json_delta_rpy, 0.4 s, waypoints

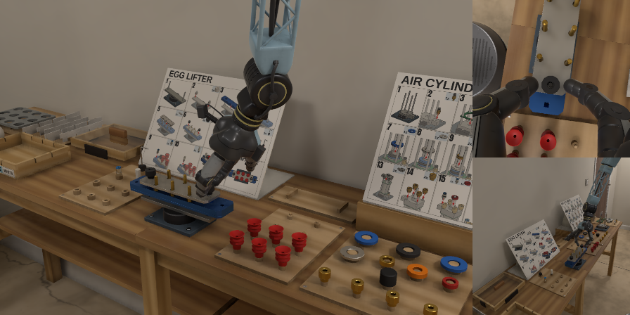R 603 -96 901, -1 49 -87, 100 6 3, 34, tips 0 -30 176, 30 124 157, 0 28 178, -30 124 157. Base. Camera -279 -722 1381, 79 50 -36, 53 -85 -1

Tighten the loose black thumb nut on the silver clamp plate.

{"arm": {"position": {"x": -0.3, "y": 2.3, "z": 0.0}, "rotation": {"roll": -11.6, "pitch": -1.2, "yaw": 10.1}, "thumb": {"thumb_x": 0.0, "thumb_y": -0.2, "thumb_z": 0.0}, "index": {"index_x": 0.0, "index_y": 0.1, "index_z": -0.1}, "middle": {"middle_x": 0.0, "middle_y": 0.7, "middle_z": 0.4}, "ring": {"ring_x": 0.0, "ring_y": 0.3, "ring_z": -0.3}}}
